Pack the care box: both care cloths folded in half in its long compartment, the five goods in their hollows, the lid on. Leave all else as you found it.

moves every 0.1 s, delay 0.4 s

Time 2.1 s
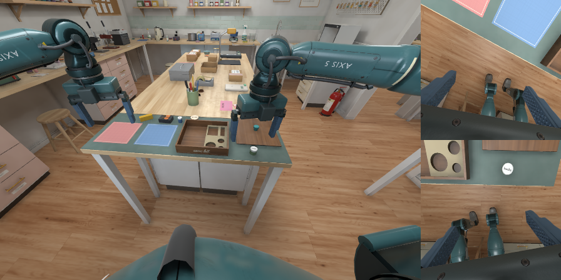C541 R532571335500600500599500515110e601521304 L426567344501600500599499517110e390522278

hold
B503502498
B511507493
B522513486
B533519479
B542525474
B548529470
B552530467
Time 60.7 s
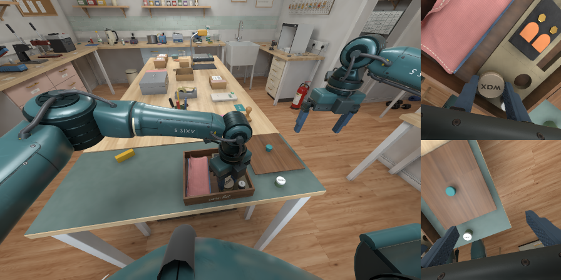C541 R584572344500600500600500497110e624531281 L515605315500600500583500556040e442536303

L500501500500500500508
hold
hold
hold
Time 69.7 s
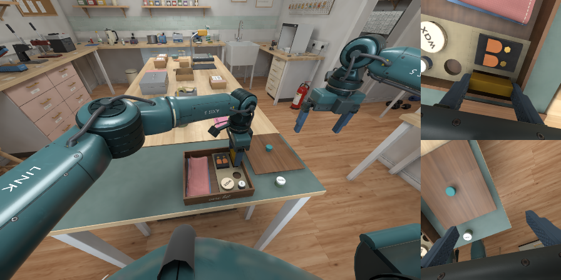C541 R584572344500600500600500497110e624531281 L523603342501600499484501599065e460539301

L499505500
hold
hold
L500502500
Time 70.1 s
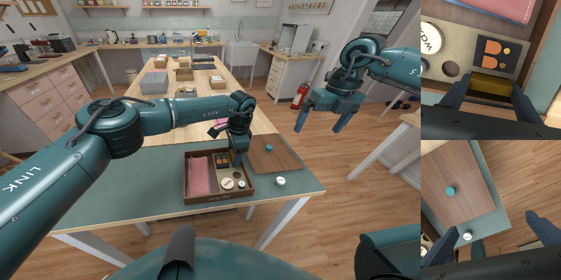C541 R584572344500600500600500497110e624531281 L523604342501600501484500599065e459539302

L500500500
L500499499
hold
L500501499
L499502500
L499503500
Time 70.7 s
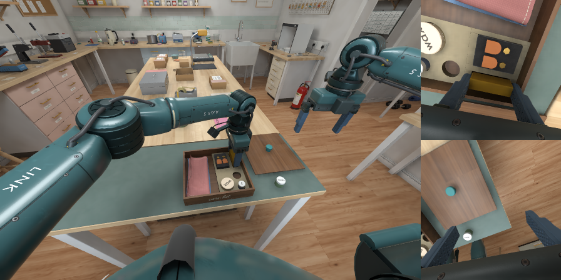C541 R584572344500600500600500497110e624531281 L523603342501600500484501599065e459539301

L500503500
L500503500
hold
L500500500
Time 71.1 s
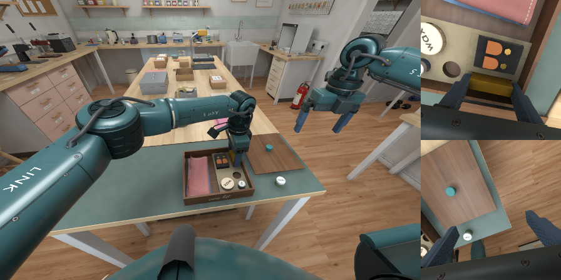C541 R584572344500600500600500497110e624531281 L522604342501600499484501599065e459539301

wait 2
L500502500
L500504500
L500504500
L500504500
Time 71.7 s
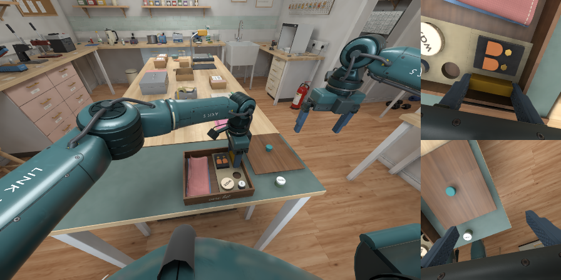C541 R584572344500600500600500497110e624531281 L522605342501600499484501599065e459540301

hold
L500501499500500500510
R500500500 L500501499500500501503
hold
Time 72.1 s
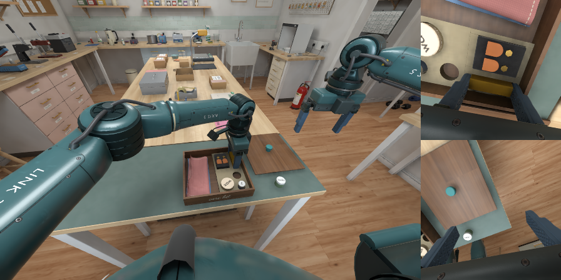C541 R584572344500600500600500497110e624531281 L522607342501600499484501599065e459541301

L500500501
hold
hold
hold
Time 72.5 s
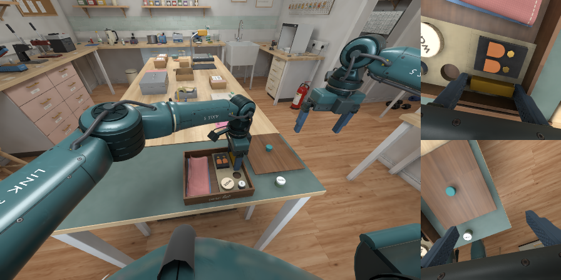C541 R584572344500600500600500497110e624531281 L522607341500600499484501599068e460541301

hold
L500492500
L500484500
L497478500e496484500
L493476500
L484483500
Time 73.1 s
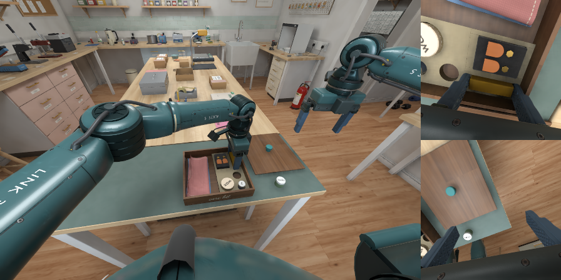C541 R584572344500600500600500497110e624531281 L522605341500600499484501599068e460540301

L476493500500500500460
L472498501500500500460
L472499500500500500460
L472500500499500500460
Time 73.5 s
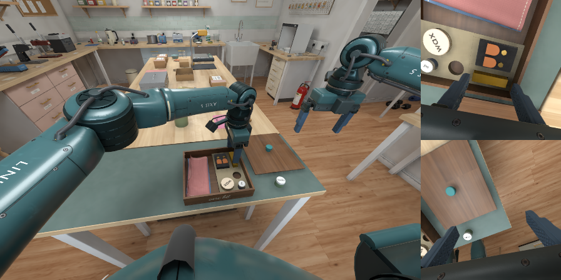C541 R584572344500600500600500497110e624531281 L519597341500600499484501599068e455534302

L472502500499500500460
L473504500500500500465
L474504500
L476506501
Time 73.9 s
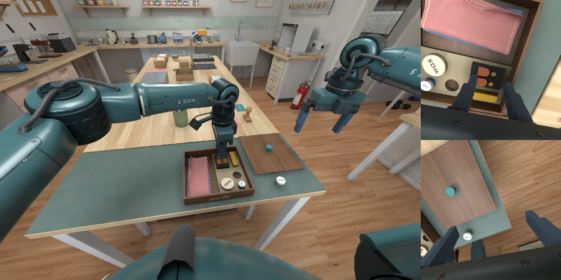C541 R584572344500600500600500497110e624531281 L506596342501600500484500599035e443532302

L478508501
L482511501
L485512501
L487511501
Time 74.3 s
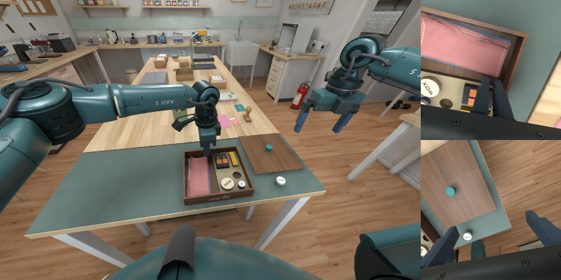C541 R584572344500600500600500497110e624531281 L495598342501600500484500599000e432532302

L487509500
L488508499
L489507498
L491507498
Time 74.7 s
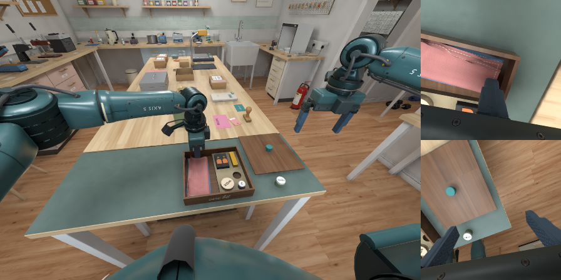C541 R584572344500600500600500497110e624531281 L487603342501600500484500599000e426534301

L493507499
L496506500
L498505500
hold
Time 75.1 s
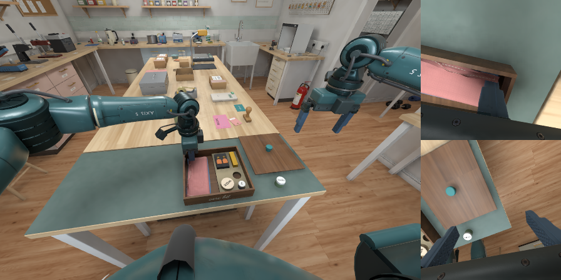C541 R584572344500600500600500497110e624531281 L483606341501600500484500599000e422536300

hold
hold
R495505495500502500460 L501496500
R488512489500504500460 L502491499
